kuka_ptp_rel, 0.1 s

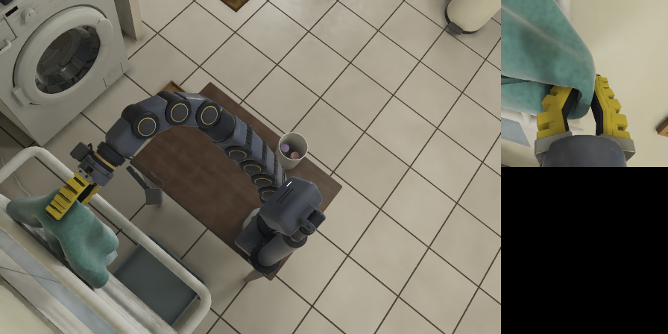R joints -36 7 5 6 51 28 51, 271 356 1413, 0 98 -22, 0 22 98, 5. Camera 23 353 2083, 11 -33 -94, -77 -62 13

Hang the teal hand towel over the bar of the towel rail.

PTP_REL {A1 -0.23, A2 -0.87, A3 0.08, A4 2.04, A5 -0.45, A6 -0.98, A7 -3.87}
GRIP(5.1)
